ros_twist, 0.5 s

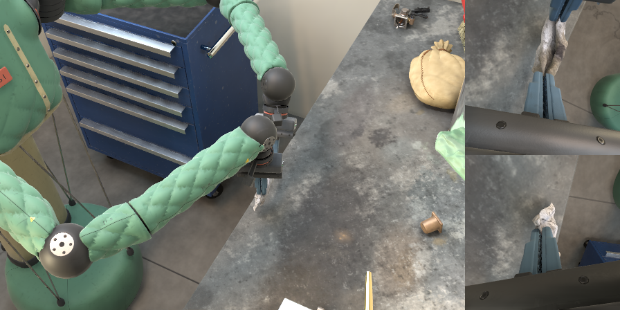R 830 106 89, 1 -1 -100, -93 -38 0, 2. L 810 203 93, 13 -52 -84, -97 -24 -1, 3. Camera 1302 -731 1310, -37 56 -75, 87 48 -7

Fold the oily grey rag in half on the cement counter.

right_twist: {linear: {x: 0.000, y: 0.002, z: -0.002}, angular: {x: 0.00, y: 0.00, z: 0.00}}
right_gripper: {position: 0.000}
left_twist: {linear: {x: 0.001, y: 0.001, z: -0.001}, angular: {x: 0.01, y: 0.00, z: -0.01}}
left_gripper: {position: 0.005}
